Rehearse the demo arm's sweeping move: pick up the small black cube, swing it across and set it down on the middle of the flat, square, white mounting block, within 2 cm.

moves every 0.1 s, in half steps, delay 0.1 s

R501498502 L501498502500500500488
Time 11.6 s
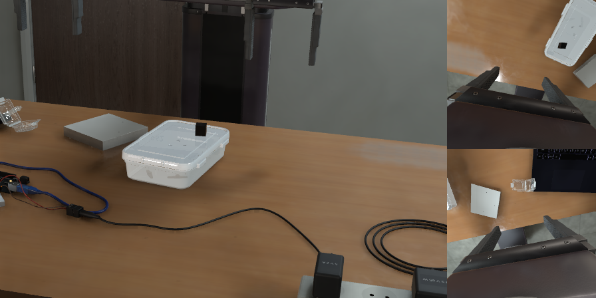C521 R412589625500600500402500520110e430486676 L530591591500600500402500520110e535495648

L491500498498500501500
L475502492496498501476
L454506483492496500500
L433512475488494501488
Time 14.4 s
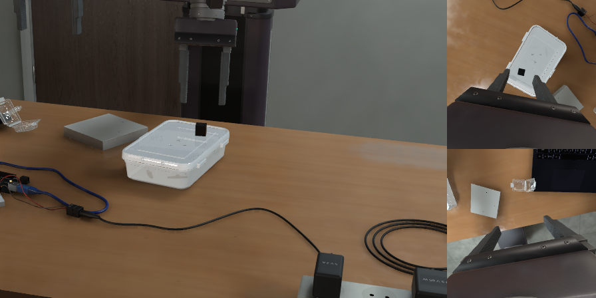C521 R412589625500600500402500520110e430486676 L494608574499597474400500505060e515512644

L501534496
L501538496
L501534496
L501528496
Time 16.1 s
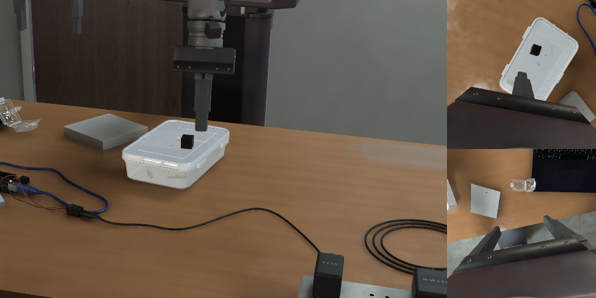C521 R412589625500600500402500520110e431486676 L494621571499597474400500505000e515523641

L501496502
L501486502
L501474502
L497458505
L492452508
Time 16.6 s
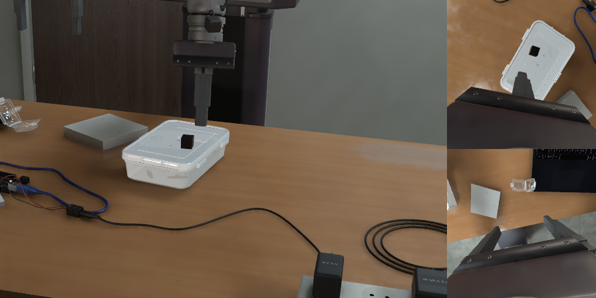C521 R412589625500600500402500520110e431486676 L493617571499597474400500505000e515521641

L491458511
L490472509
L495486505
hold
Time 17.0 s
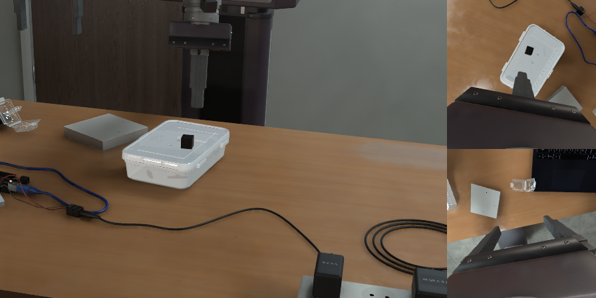C521 R412589626500600500402500520110e430486676 L491609573499597474400500505000e514515643

hold
L498492484492502502529
L494486464484504502540
L492484446476506502540
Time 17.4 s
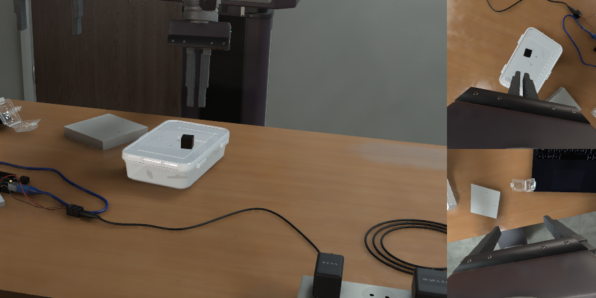C521 R412589625500600500402500520110e430486676 L490608570498596471400500506024e514514643

L490488441472508503521
L493496452478508502500
L496504470485504500500
L498504486492502500500
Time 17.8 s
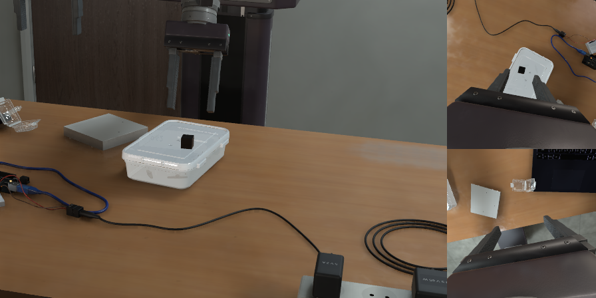C521 R412589625500600500402500520110e431486676 L489607559495590456401500511060e514517642

L499500496
hold
hold
L501512498
L500524492500502500500
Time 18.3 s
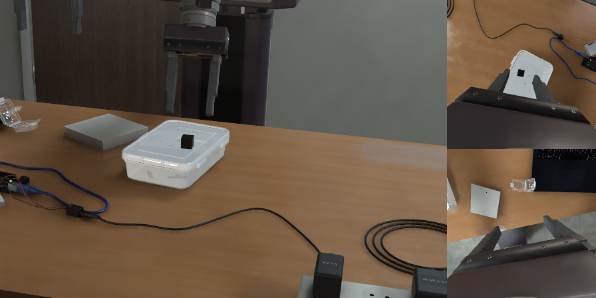C521 R412589626500600500402500520110e431486676 L488608558495589454401500512060e514518642

L499534488500504500500
L499536488
L499532490
L500526492
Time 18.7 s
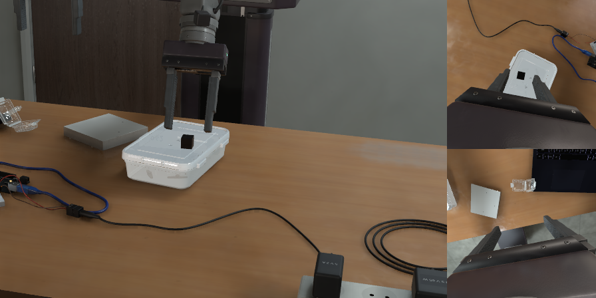C521 R412589625500600500402500520110e431486676 L488616555494589455401501514060e514527640

L499518496
L499512498
hold
hold
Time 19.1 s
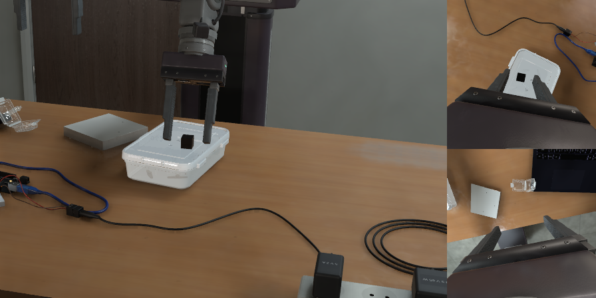C521 R412589625500600500402500520110e431486676 L488620554494589454401500514060e514534640

hold
L501498504500500500460
L501498502500500500460
L502498501500500500460
L503500503500500500460
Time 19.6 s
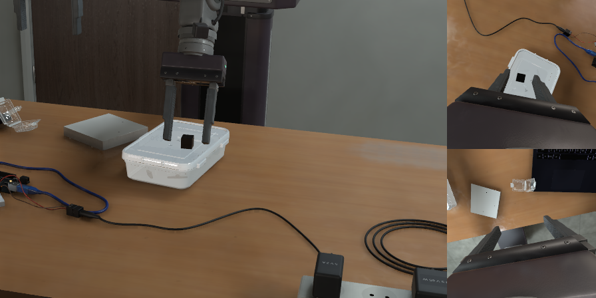C521 R412589625500600500402500520110e431486676 L487620554494589454401500514042e514535640

L503498503498500501473
L501498504
L501496502
L501486502
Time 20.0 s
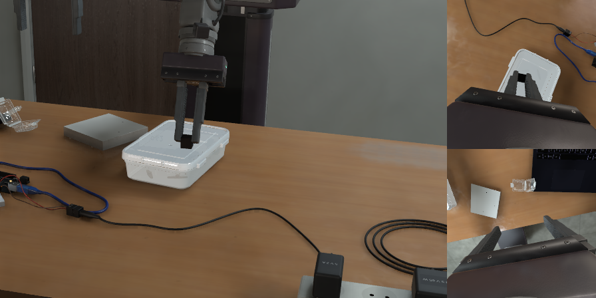C521 R412589626500600500402500520110e431486676 L488620554494588454401500514019e514534640

L501472504
L498458509
L493450512
L491458513
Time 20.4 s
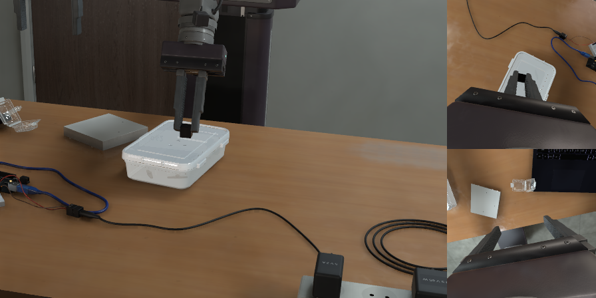C521 R412589625500600500402500520110e431486676 L487613554494588453401500514019e514528640

L493472512
L498486507
hold
hold
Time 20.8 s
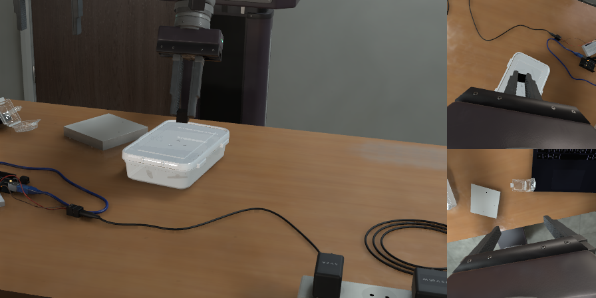C521 R412589626500600500402500520110e430486676 L485608556494588454401500514019e513523641

L488494516501508502500
L472488533500516500500
L457486549500524500500
L447486558500532500500
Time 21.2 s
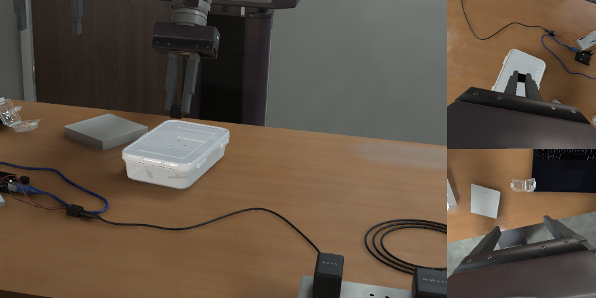C521 R412589625500600500402500520110e431486676 L481607560490588454402500522019e512519643

L443490559502536499500
L445496558502538501500
L449500555502540501500
L452500552501540502500
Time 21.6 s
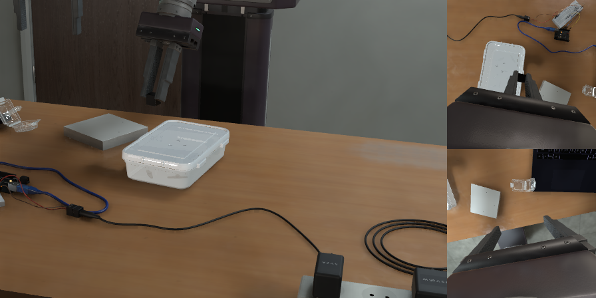C521 R412589626500600500402500520110e430486676 L469606572479589459411500547019e509511647

L452502552501538502500
L452506552500538500500
L454510552500540500500
L454516552502540501500
